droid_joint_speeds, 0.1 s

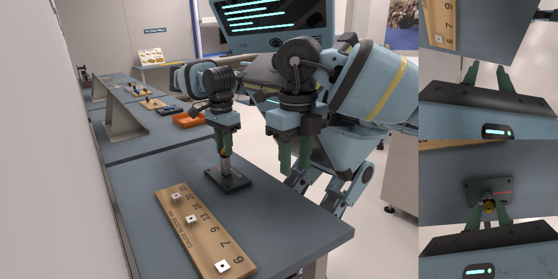R joints 134 5 -85 97 -77 95 -93, 414 56 108, 0 0 -100, 12 -99 0, 32. L joints 137 68 -75 117 109 -112 -37, 412 341 175, 1 0 -100, -100 1 -1, 40. Torso joints 330. Base. Camera 760 687 439, -40 -84 -38, -88 46 -10

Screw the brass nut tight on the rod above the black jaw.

[-0.16, -0.02, 0.16, 0.01, -0.14, 0.15, -2.22, 0.71, 0.00, 0.00, 0.00, 0.00, 0.00, 0.00, -0.01, 0.64, 0.000, 0.000, 0.000, 0.00]
